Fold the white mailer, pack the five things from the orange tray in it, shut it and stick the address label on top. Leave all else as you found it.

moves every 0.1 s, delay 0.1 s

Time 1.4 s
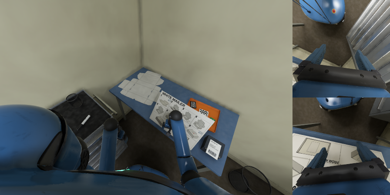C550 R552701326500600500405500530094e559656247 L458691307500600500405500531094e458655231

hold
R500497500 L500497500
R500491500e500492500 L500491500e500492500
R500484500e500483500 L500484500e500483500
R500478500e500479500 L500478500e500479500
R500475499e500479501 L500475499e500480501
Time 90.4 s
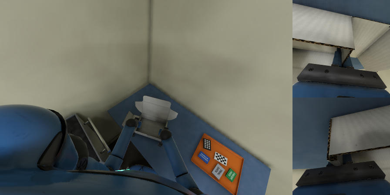C550 R547723334515588545405500532013e559659231 L489722354516587546406500533006e457659252

hold
hold
L501501501501500499524
hold
hold
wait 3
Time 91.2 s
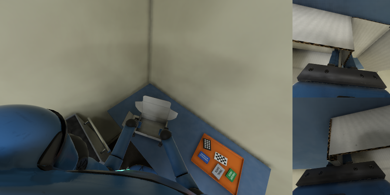C550 R547723333515588545405499532013e559659231 L489722354516587547405500533026e457659251

L500499501
L500490501
L499479502
L498468502
L497462502
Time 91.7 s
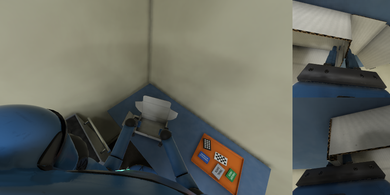C550 R547723333515588545405499533013e559659231 L488717354516586548406500533030e456659250

L497461503
L496463504498500500500
L491475505495501498500
L485488507491502495500
L480498508487503493500
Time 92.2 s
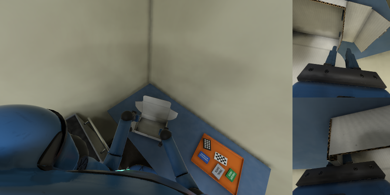C550 R547723334515588545405499533013e559659231 L485697355518588545406502533030e457659253

L477503508485504492500
L477505508485504492500
L477505508485503492504
L477504507485503492500
L478504507485503492500
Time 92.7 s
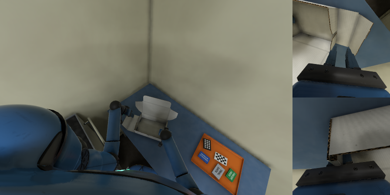C550 R547723333515588545405500533013e559659231 L473698358534592518410526536030e458658270

L478505508485503492500
L477505508486503492500
L477505507486504493500
L479507507487503493500
L489516505491502495500
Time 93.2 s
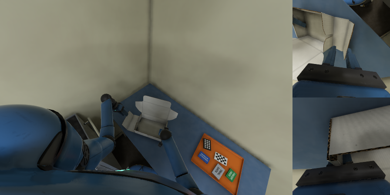C550 R547723333515588545405500533013e559659231 L460700361549587490419549531034e450652290

L499526501495501498503
L507528498
L512526496
L514525496
L515523497500500501495
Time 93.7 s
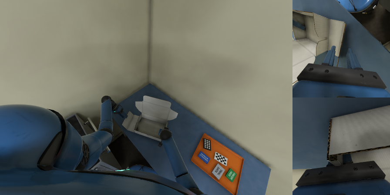C550 R547723333515588545405500533013e559659231 L459712361553583481422556527037e448649297

L513519498
L509515498
L505508499501500500505
hold
hold
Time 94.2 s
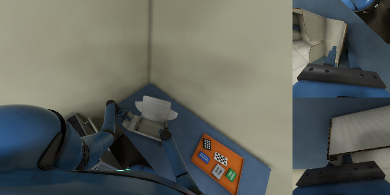C550 R547723333515588545405500533013e559659231 L465721359553583482422556528032e450650296

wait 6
L501500501
hold
hold
L500501500499500500468
hold
hold
L501500502
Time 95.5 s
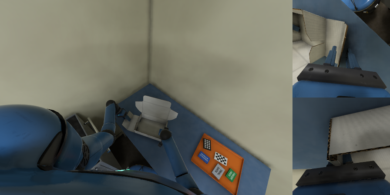C550 R547723333515588545406500533013e559659231 L465721359553583481422556528032e450650296

hold
hold
hold
hold
hold
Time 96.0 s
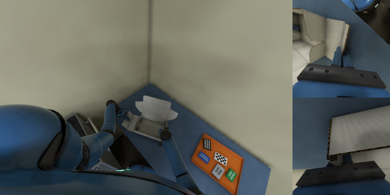C550 R547723333515588545406500533013e559659231 L465721359553583482422556528007e450650296

hold
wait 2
L504491499502500506500
L507482498504500513500
L509482497505500515500
L510485497505500515500
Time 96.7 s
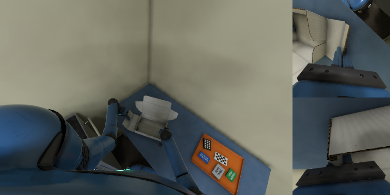C550 R547723333515588545405499533013e560659231 L466716359540590486415543530007e453652291

L511488497505500515500
L511490497505500515500
L512491497505500515500
L513490496505500516500
L516488496505500516500
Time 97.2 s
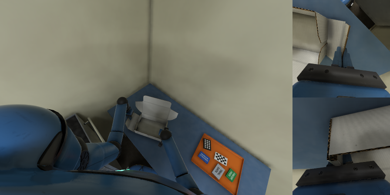C550 R547723333515588545405500533013e560659231 L471709357510599496406510533007e460656281

L518488495505500516500
L519490495505500516500
L520491494505501515500
L522493493505500515500
L522495494505500514500
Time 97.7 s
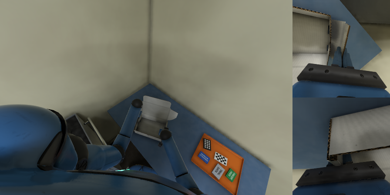C550 R547723333515588545405500533013e559659231 L480702354477597507408476532007e465657277

L515498496503501507500
L505501500500500500500
L494504504498500493500
L486507506496500487500
L483510507495500485500
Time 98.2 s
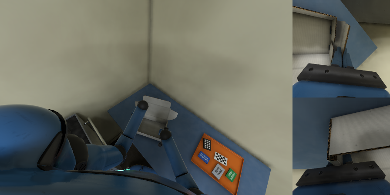C550 R547723334515588545405500533013e559659231 L482701353473596509409472531007e467656277

L483511507495500485500
L485512506495500485500
L486513505495500484500
L488514505494500484500
L490513505495500485523
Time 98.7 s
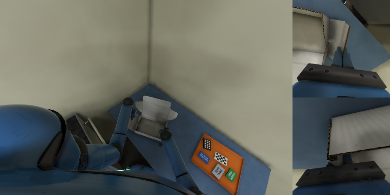C550 R547723333515588545405500532013e559659231 L473707356502600500406502533007e462656278

L494508503497500491500
hold
hold
L501501501
hold
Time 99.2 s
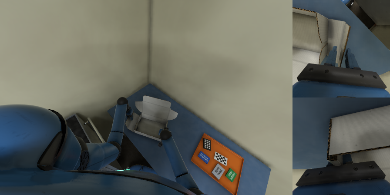C550 R547723333515588545405499533013e559659231 L470709357513599496406514533030e459656281

L500499501
L499489502498500498500
L497478502498500495497
L494469503498500493507
L490468505497500492490
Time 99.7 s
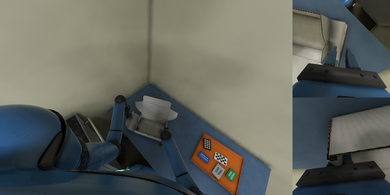C550 R547723333515588545405499533013e559659231 L469702357518598494407519532030e459655282

L479481510496500492500
L470499513496500492473
L481519508497500492500
L497532502497500492500
L506533499497500493500
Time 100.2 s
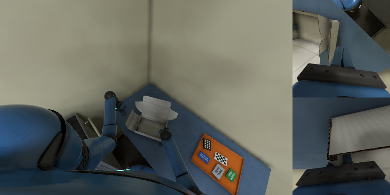C550 R547723333515588545405500533013e560659231 L460701361534593488412536531002e454653290

L508526499498500495500
L505515499
L502505500500500499500
hold
L500501501
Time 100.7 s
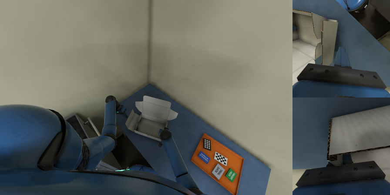C550 R547723333515588545405500533013e559659231 L462710360540590486415543530000e452652291

L501501501500500500514
L507500499500500499508
L513499497499500498533
L516498496498500496500
L516498497498500495540
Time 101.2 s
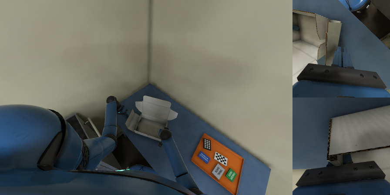C550 R547723333515588545405500533013e559659231 L465709359542589485416545530006e453653290

L515500497497500493540
L513501497497500491535
L508501499498500493500
hold
hold
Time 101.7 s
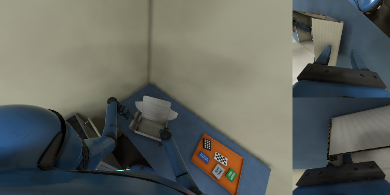C550 R547723333515588545406500533013e559659231 L471709357553583482422556527062e453653290

L510502498499500498500
R504511499 L519503495498500496497
L522504494498500496500
L522503494499499497493
L520498494
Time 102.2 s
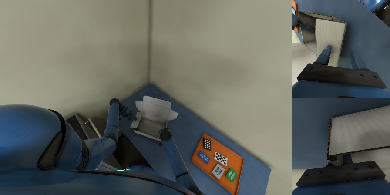C550 R547723333515588545406500533013e559659231 L479710354557579480425561526062e455653289

L518492494500500499503
L518490495
L519492495500500501511
L520496495502500506500
L519501495503500510500
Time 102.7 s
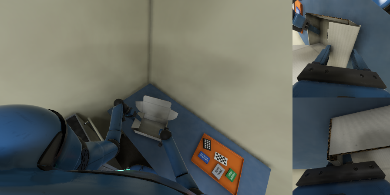C550 R547723333515588545406499533013e559659231 L489706351557580481424560526066e458655284

L513508497503500512500
L507514499504500512500
L503518500506499510500
L502518502508498507494
L501516503511497507500
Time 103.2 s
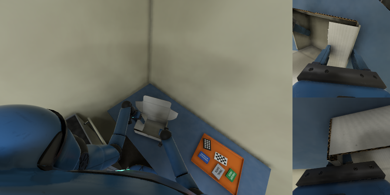C550 R547723333516588545406500533013e559659231 L494712349539592490413540530066e461657278

L499514503513496508484
L498511503513497509500
L498510503513498509490
L497510504514498509490
L496510504515498509490
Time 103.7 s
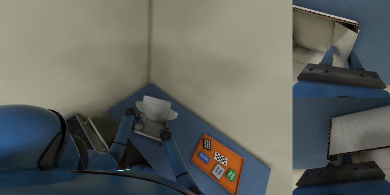C550 R547723333516588545406500533013e559659231 L492718351523596515407517532041e461658266

L497510504515498508493
L497511504515499506465
L496509505515500502500
R503511499 L497507504513500497500
L499505502508499497500
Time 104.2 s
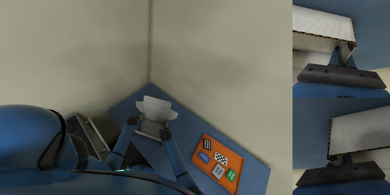C550 R548723333516588545406500533013e560659232 L490721353515589543406500533015e458659254

L499505501503499500500
L500505501
L500504501
hold
hold
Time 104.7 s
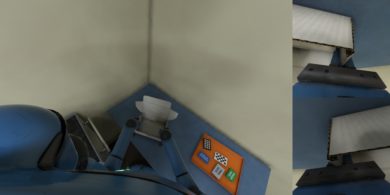C550 R547723333516588545406500533013e559659231 L489721353516587547406500533013e457659251

R501507501503500498521 L500506500500499500505
R499503502 L500509500
R498502503 L500513499
L500517498
R500501502 L499519497499499500505
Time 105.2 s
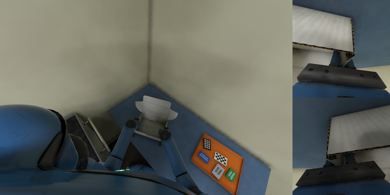C550 R547723334516587546406500533031e559659232 L489722354516586548406499533014e456659251

R501499502 L499520497
R501497503 L499520497
R500495504501500500500 L499520497
hold
hold
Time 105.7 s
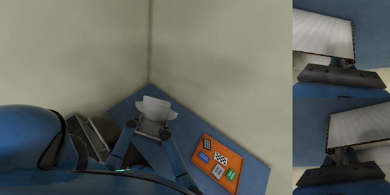C550 R547721335516586548406500533034e559659231 L488724353515587546405499532014e456659252

hold
hold
hold
R500502503
R500502504
hold
